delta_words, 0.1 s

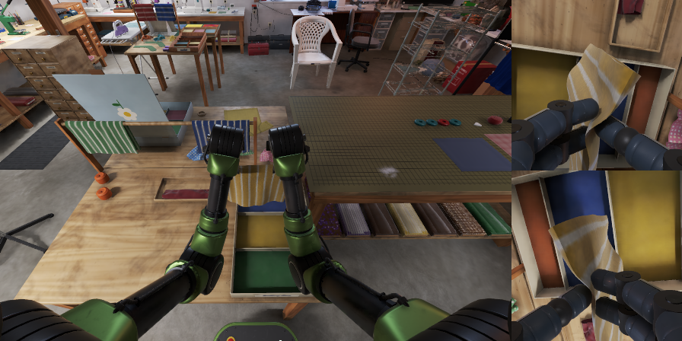R 78 524 485, 1 99 17, -6 17 -98, 0, tips 0 -12 144, 12 4 146, -12 5 146. L -79 524 487, -2 98 17, -7 -17 98, 0, tips 0 7 144, 12 -7 146, -12 -8 145. Base. Head 0 48. Camera 881, 0 74 67, 100 0 0

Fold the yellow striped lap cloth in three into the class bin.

R left 1 tipaway 0t500503499i500497499m500497499 L left 1 tipaway 0t500498499i500502499m500501500 B496463500 E499500
